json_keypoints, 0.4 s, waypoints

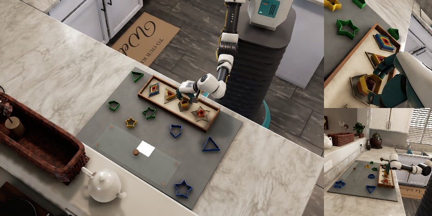R 526 -266 73, 0 0 -100, -16 -99 0, 36, tips 14 19 124, 23 70 125, 6 70 125, -10 43 56, -22 42 51. Base. Camera 1538 -26 1642, -50 -18 -85, -35 94 1
{"arm": {"points": [525.4, -265.8, 192.7, 530.3, -238.6, 72.6, 521.4, -293.5, 72.7], "thumb": [14.1, 19.4, 124.3], "index": [23.3, 70.2, 125.1], "middle": [5.9, 69.7, 125.3], "ring": [-9.8, 42.7, 56.3], "little": [-21.9, 41.8, 51.1]}, "base": [0.0, 0.0, 0.000]}

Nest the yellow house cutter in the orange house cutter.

{"arm": {"points": [530.0, -263.8, 180.8, 530.2, -244.0, 60.7, 523.1, -284.1, 60.9], "thumb": [14.5, 32.3, 122.3], "index": [23.2, 64.8, 124.0], "middle": [6.1, 64.1, 123.5], "ring": [-9.9, 42.5, 56.8], "little": [-21.5, 41.8, 51.1]}, "base": [0.1, -0.2, 0.000]}
